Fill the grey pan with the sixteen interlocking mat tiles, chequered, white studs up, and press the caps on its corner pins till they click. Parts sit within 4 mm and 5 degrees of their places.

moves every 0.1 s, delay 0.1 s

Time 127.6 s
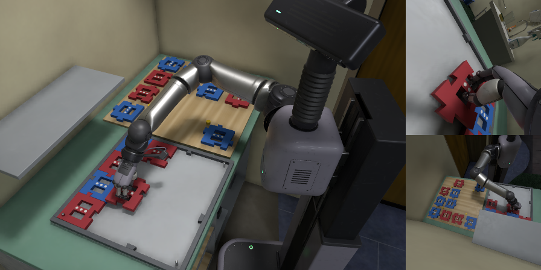C544 R441698393486599505461499408012t512525604i520550605m505550605r491536547e498635465

Rt501511497i499496499m500494497
R499503500t501512497m499493497
R499504499i499495498
R499505499
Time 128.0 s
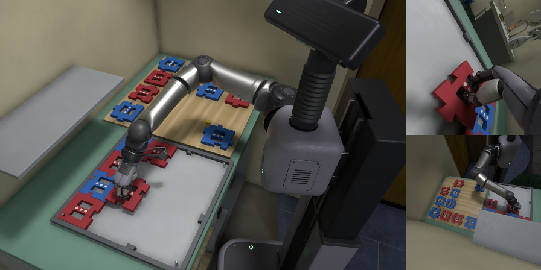C544 R441698393485599505461499408012t512526604i520550605m505550605r491536547e498635466

R499506499i499495499
R498505499t501511497m500494497
Rt501510497
Rt500509497i500496498
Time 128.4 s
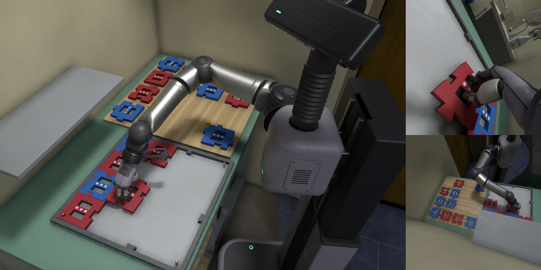C544 R441699393485599505461499408012t512526604i520550606m505550605r491536547e498635465

Rt500508498m500495498
Rt500508498i500497499m500496498
Rt500510497m500495498
Rt500511497i499496499
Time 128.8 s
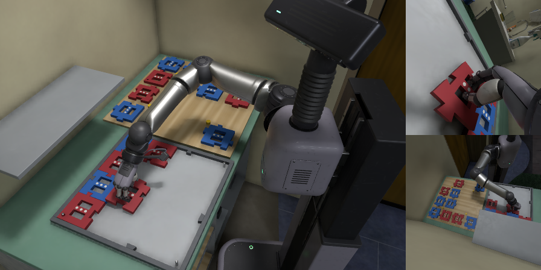C544 R441699393485599505461499408012t512525604i520550605m505550604r491536547e498635465

R498500499
R498499500500500499500t500510497
R497497500499499497500
R497496500497498494500
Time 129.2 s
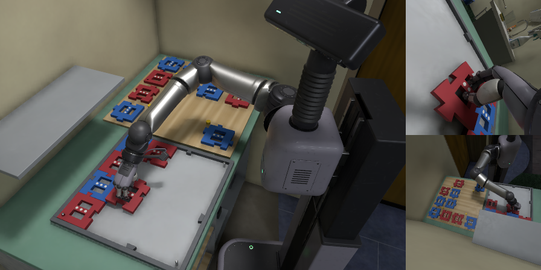C544 R441699393486599505461499408012t512526604i520550605m505550605r491536547e498635465

R496497500496497492500
R497498500495498492500
R497500499496498494500
hold
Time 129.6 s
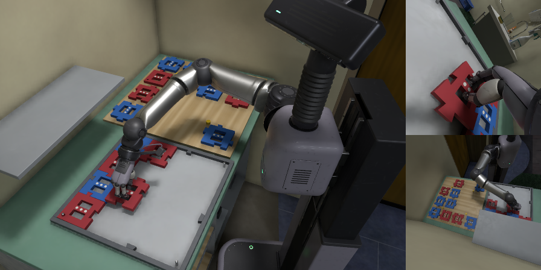C544 R440697393494600500464498407012t512526604i520550605m505550605r491536547e497638465

hold
Rt500509498
hold
hold
